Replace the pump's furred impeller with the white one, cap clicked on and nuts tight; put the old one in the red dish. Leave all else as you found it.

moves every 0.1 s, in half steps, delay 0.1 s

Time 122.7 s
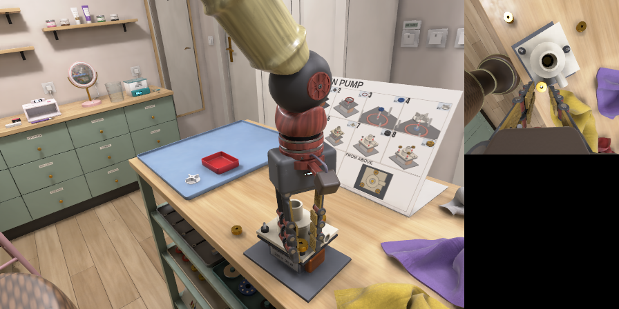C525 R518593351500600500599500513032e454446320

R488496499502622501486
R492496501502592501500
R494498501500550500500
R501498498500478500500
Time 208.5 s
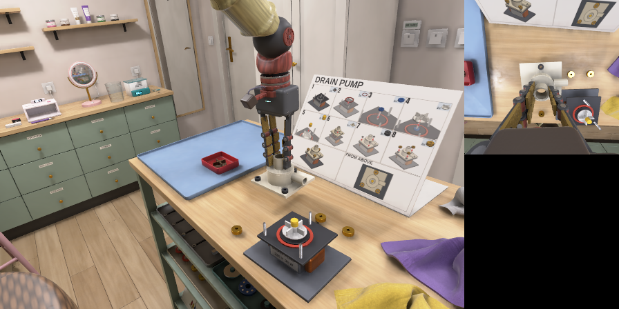C525 R518582411501600501565500424030e455455348

R498466401
R500470400
R501476398
R501482398
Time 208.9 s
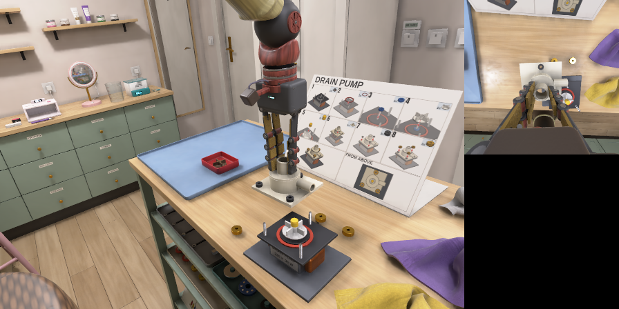C525 R518576392501600501565500424030e451446336

R500492400
R499502407
R499516431
R499524460
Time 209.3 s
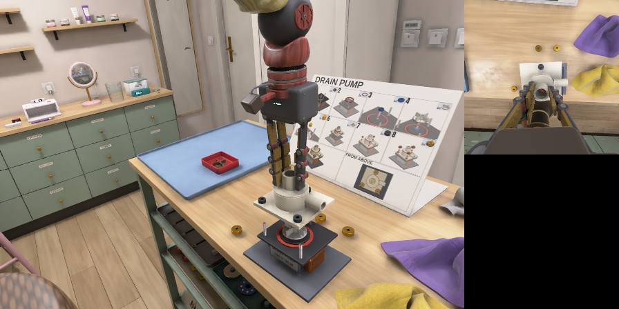C525 R518574373500600501565501424030e447441325

R499518484
R499508494
hold
hold
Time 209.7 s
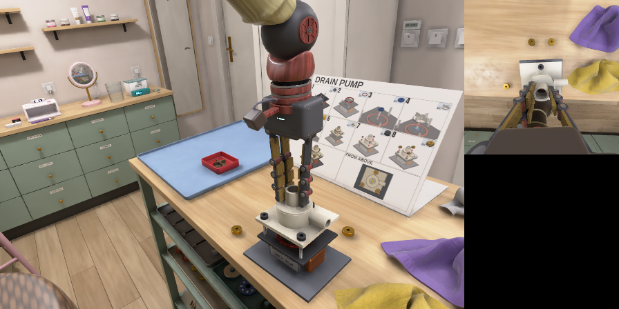C525 R518578368500600500565500424030e449442324

hold
hold
R498496499
R497496500
hold
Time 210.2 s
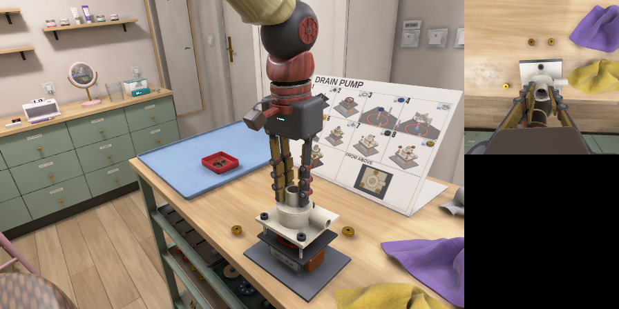C525 R518578367500600500565500424030e449442324

hold
hold
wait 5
R498504499
R500510497
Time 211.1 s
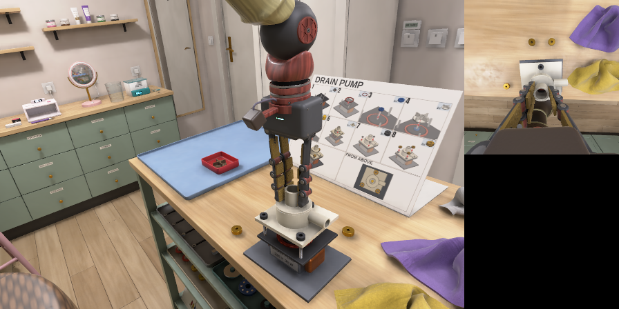C525 R518578368500600500565500424030e448442324

R500514497
R500510497
R498506499
hold
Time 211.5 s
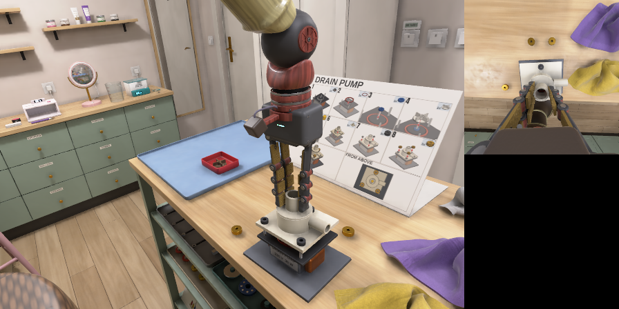C525 R518581368500600500565500424030e450443325

hold
hold
R498508496
R498518496
R498524499
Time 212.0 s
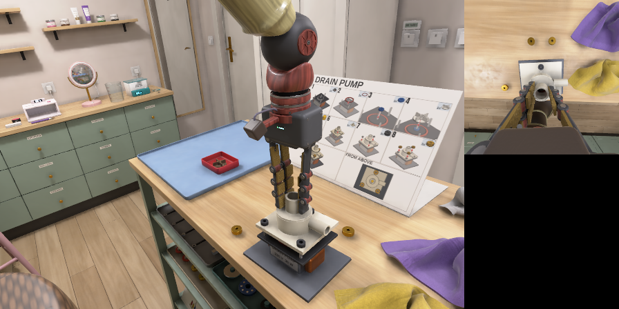C525 R518582368500600500565500424030e450444325

R500518500
R498510499
hold
hold
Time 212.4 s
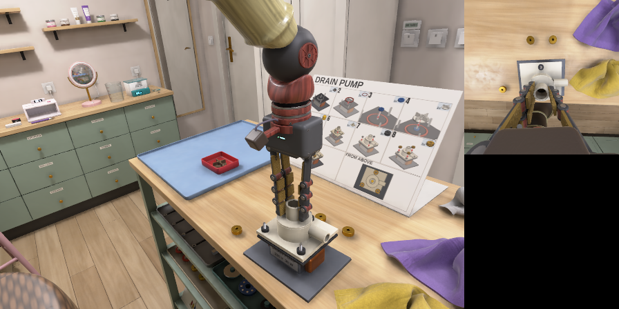C525 R518587368500600500565500424030e452445327

R497500498500500500514
hold
hold
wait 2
R500498497
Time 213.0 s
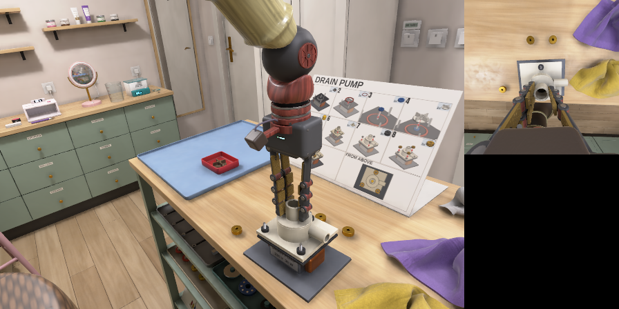C525 R518587368500600500565500424033e452445327

hold
hold
hold
hold
R498478499
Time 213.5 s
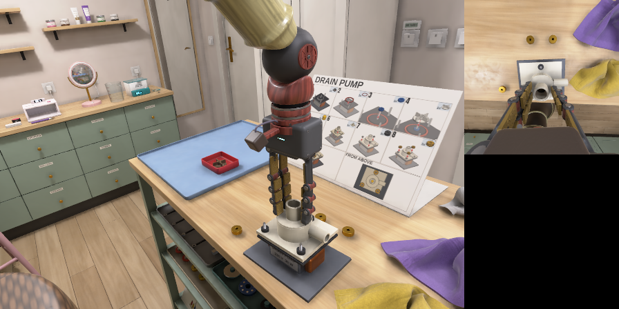C525 R518587368500600500565500424044e452446327

R498458499
R497442500
R489446502500500500491
R471462517500498500500
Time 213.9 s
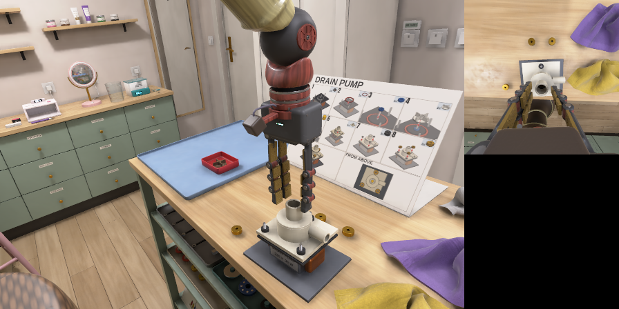C525 R518579368500600500565500424044e449443325

R453484533
R432506545499496502500
R421522554
R418536555502494501500
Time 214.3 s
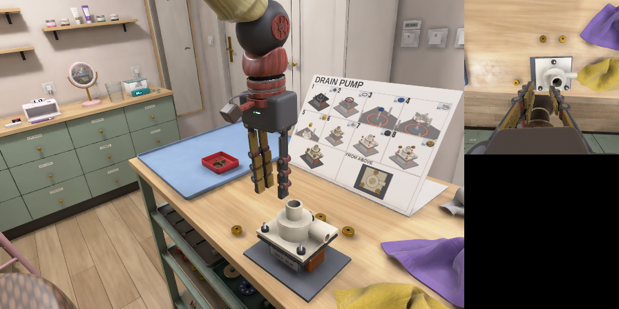C525 R507577375500600499566499425035e443440326

R421548550
R431564542502496501500
R442574538502496501500
R456584528
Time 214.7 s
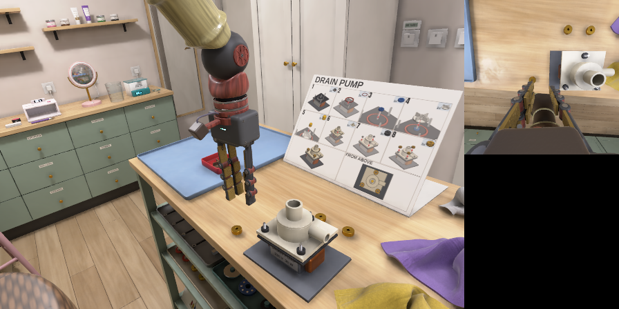C525 R493588385501600499568499427035e440442332

R470584518
R484572506
R494550501
R500524497
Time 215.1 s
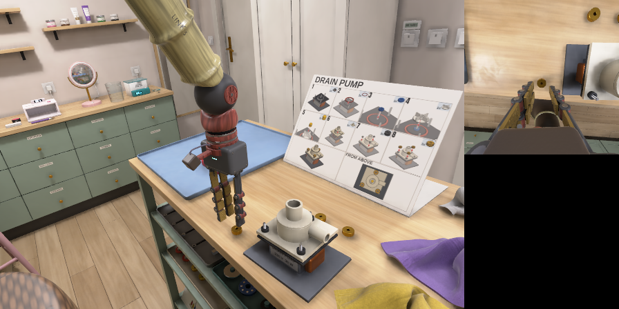C525 R487603389500600499569499428035e444450342

hold
hold
hold
hold
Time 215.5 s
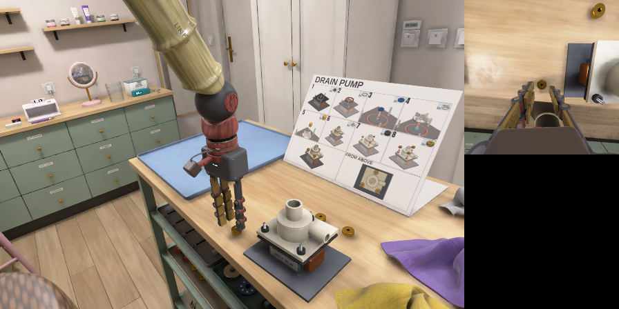C525 R487607389500600500569500428035e445452343

hold
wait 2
R500512497
R501524498
R501530496
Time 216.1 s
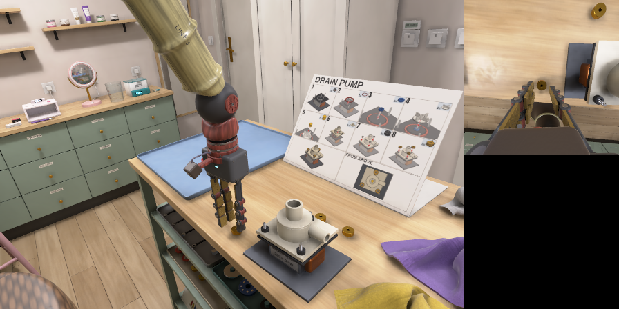C525 R487608389500600500569500428035e446452343

R500520497
R500510497
hold
hold
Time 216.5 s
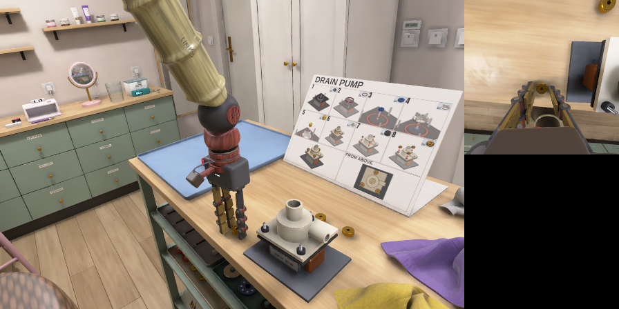C525 R487613389500600500569500428035e448455346

R500496497500500500480
hold
hold
hold
hold
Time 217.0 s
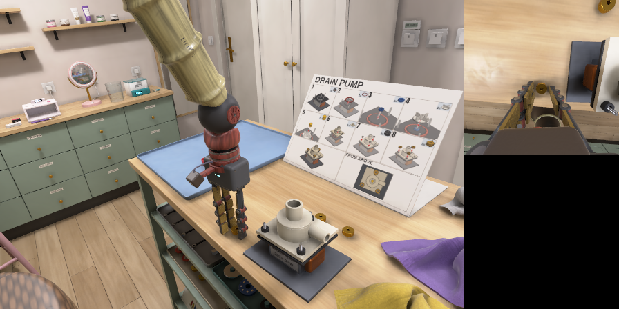C525 R487613389500600500569500428034e448455346

hold
hold
hold
hold
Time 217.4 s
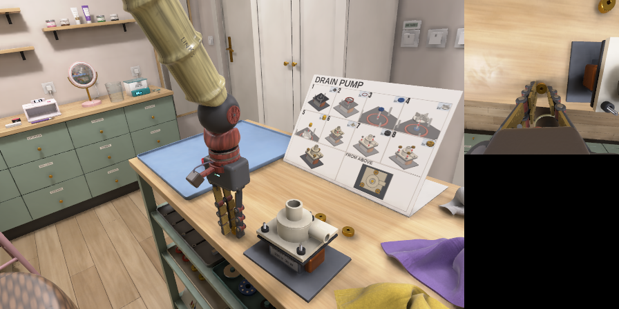C525 R487613389500600500569500428023e448455346

hold
R500496497500500500490
R500490497
R500482497
R500476497
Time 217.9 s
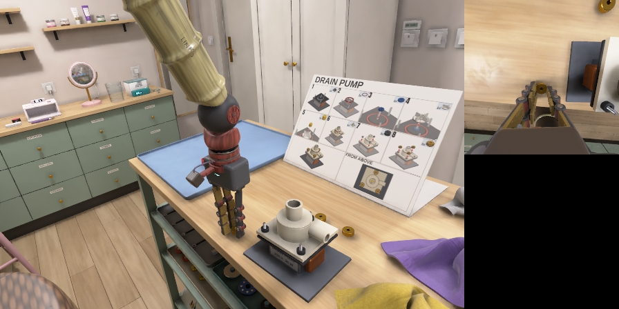C525 R487612389500600500569500428022e448455346

R500476497
R500484497
hold
hold
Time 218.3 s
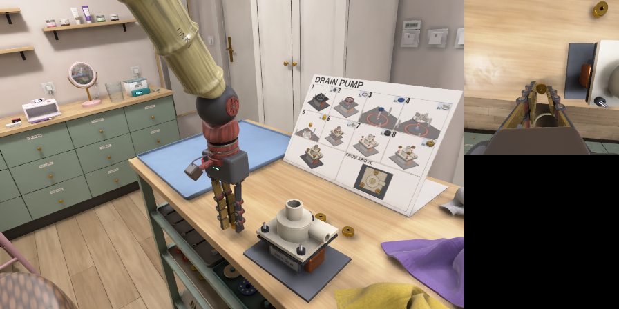C525 R487608389500600500569500428022e446453344

hold
hold
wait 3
R499496494
hold
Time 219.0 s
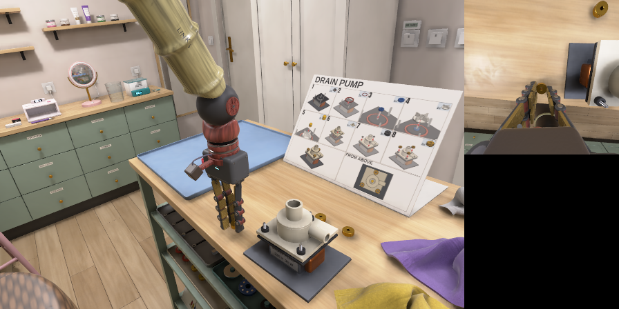C525 R487608389500600500569500428022e446453344

hold
hold
R502478494
R507458490
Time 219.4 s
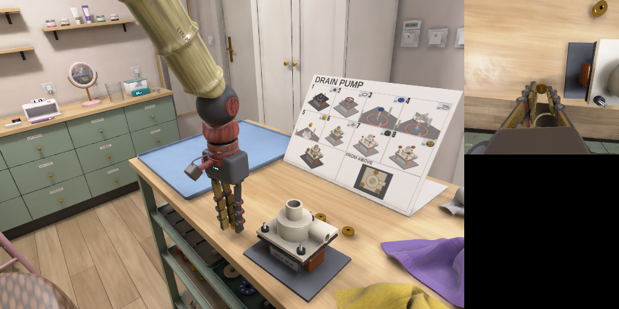C525 R487608389500600500569500428022e446453344

R517434475
R530426457
R543424442500502500500
R550436432500504500500
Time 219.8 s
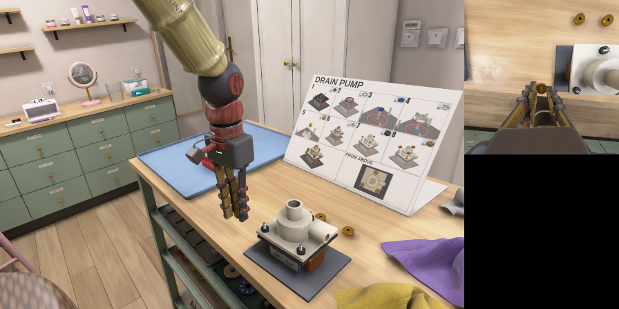C525 R491596383500600500569500428022e443447337

R551450433
R547468440498504499500
R533490457
R519508477
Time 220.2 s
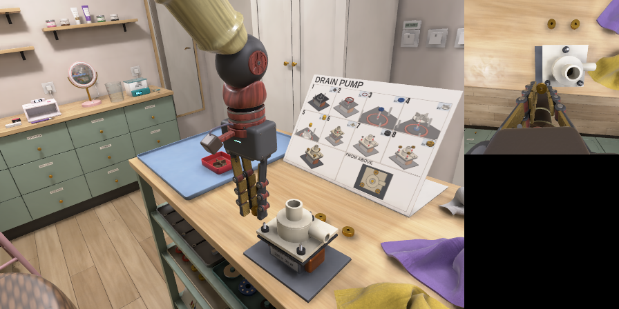C525 R501587371500600501567501426022e443442327

R507510490
hold
hold
hold
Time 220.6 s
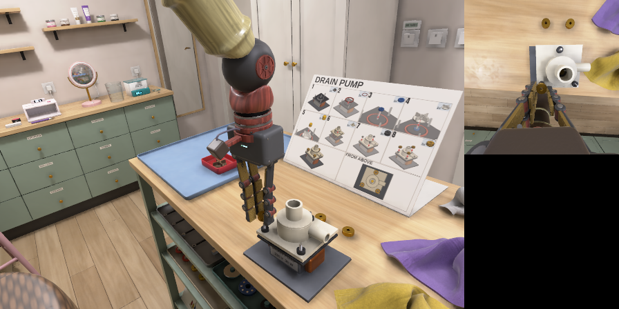C525 R503589369500600500567500426022e444443326

hold
hold
R500498497
hold
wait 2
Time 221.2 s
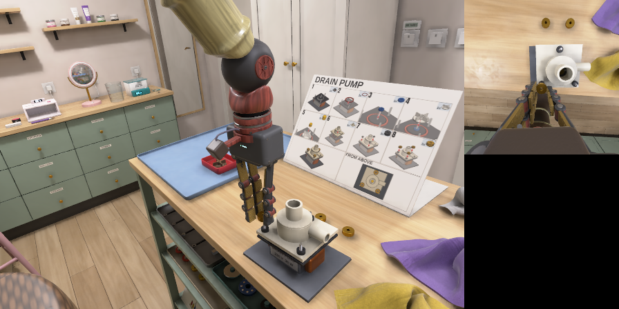C525 R503589369500600500567500426022e444443326

R498504496
R498514496
R498518496
R500514497
R500508497
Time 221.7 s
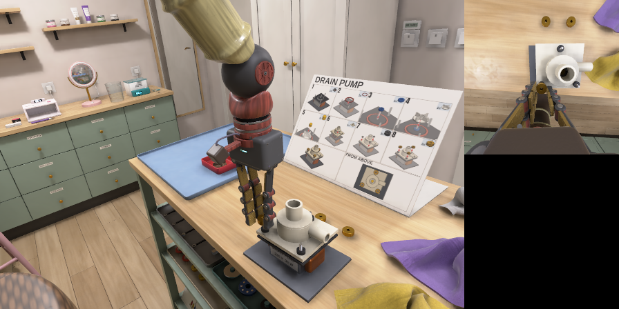C525 R502592369500600500567500426022e446444327

hold
hold
R497498500500544503500
R496498502500588503500
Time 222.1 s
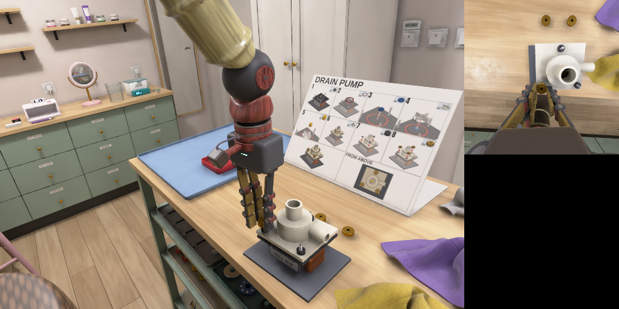C525 R502593369501600500567500426022e446444328

R496498502502610501500
R496498502502610501500
R499498502502610501500
R499498502502606501515
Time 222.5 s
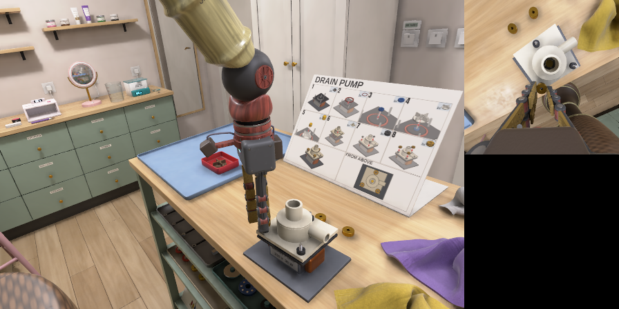C525 R502593370500600500516500401022e446444328

R500498500502584501510
R498498499502548501500
R493498495502480501500
R490496493501420498500
